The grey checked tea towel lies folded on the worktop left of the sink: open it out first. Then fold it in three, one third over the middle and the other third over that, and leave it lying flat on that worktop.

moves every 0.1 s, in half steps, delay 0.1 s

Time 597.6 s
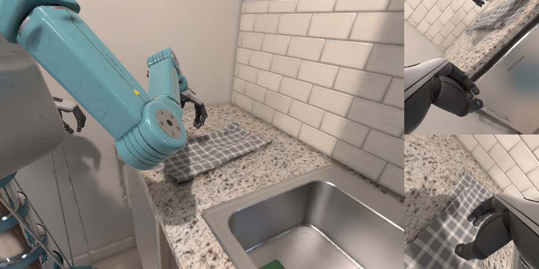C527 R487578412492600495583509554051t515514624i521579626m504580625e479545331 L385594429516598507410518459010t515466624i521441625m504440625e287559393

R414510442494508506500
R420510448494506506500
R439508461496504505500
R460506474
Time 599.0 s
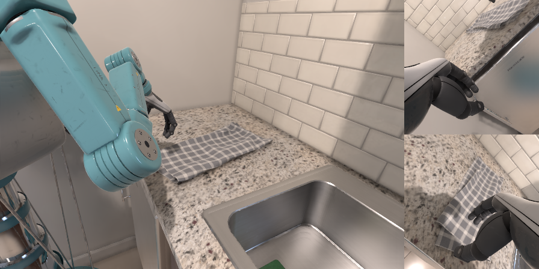C527 R464578399486599492585517550065t515508624i521587626m504587626e469551325 L385594429516598507410518459024t515472624i521434625m504433625e287559393

R455460552499490504500e583450598 Lt500508500
R458458551499490504500e613408610
R463458547496492505500e594402610
R459454547496492505500e560410611
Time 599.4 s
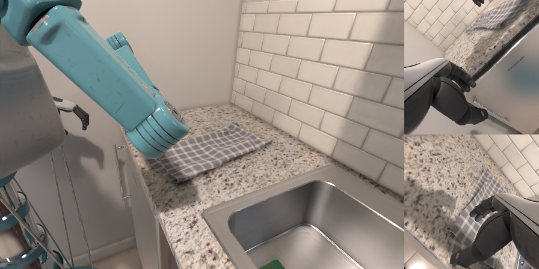C527 R455570410485598490581518556080t515499624i521594626m504594625e482543344 L385594429516598507410518459049t515485624i521421625m504421625e287559393

R454448550499492504500e535416609
R454444550499492504500e516422602
R454442550499490504500e502430596
R461450542499492504500e496442575
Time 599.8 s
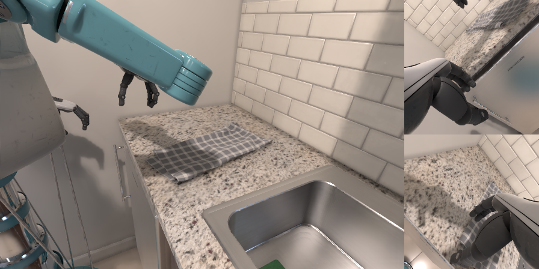C527 R446560420484598487577521560080t515499624i521594626m504594625e490526367 L385594429516598507410518459050t515486624i521421625m504420625e287559393

R471464530499494502500e493456552
R484480518499496502500e497472528
R494492506
hold
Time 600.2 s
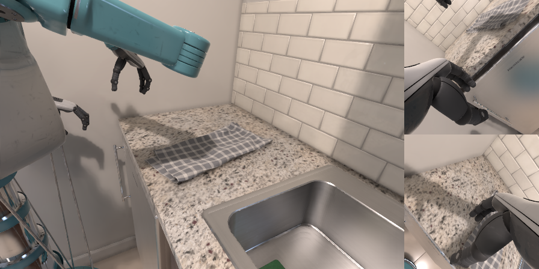C527 R440552426483598486574522563080t515499624i521594626m504594625e489516380 L385594429516598507410518459050t515486624i521421625m504420625e287559393

hold
hold
hold
R500500500
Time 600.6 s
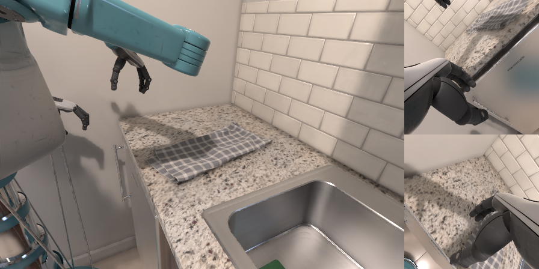C527 R440552427483597486574522563080t515499624i521594626m504594625e489516380 L385594429516598507410518459050t515486624i521421625m504420625e287559393

hold
hold
hold
hold
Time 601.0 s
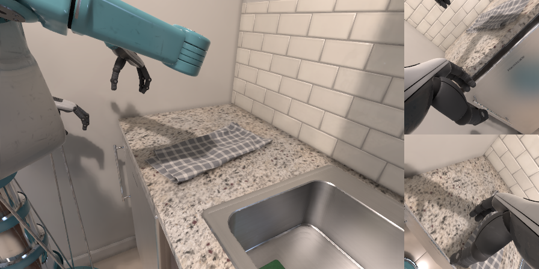C527 R440552427483597486574522563080t515499624i521594626m504594625e489516380 L385594429516598507410518459050t515486624i521421625m504420625e287559393

done
